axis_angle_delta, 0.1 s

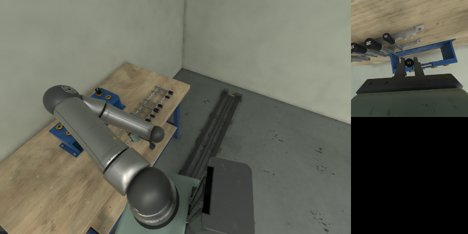R 299 -311 92, 80 -26 -53, 37 92 12, 21. Base. Camera -50 78 824, 14 -58 -80, -97 -24 0

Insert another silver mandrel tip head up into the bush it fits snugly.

position: 1.4 -1.3 3.6; rotation: 0.74 0.18 -0.65 9.2; gripper: 0.0
base: 0.0 0.0 0.0
